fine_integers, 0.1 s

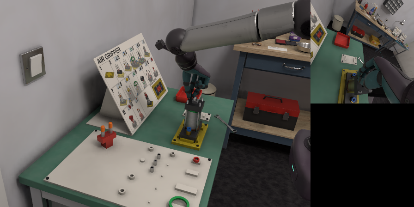R 514 -60 150, 0 1 -100, -45 -89 -1, 1, tips 15 38 124, 25 53 126, 6 54 125, -10 40 65, -21 39 58. Base. Camera 344 881 588, 27 -85 -46, -94 -33 6
51424,-5975,15036,-30507,7182,-31,78,1480,3805,12434,2453,5327,12576,613,5438,12515,-1001,4028,6506,-2134,3932,5821,0,0,0

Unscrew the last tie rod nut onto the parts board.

51361,-5927,15090,-31255,-2852,-9,0,1631,4945,12041,2264,4697,12325,554,5099,12301,-1001,4027,6221,-2070,3933,5670,4,-3,-1
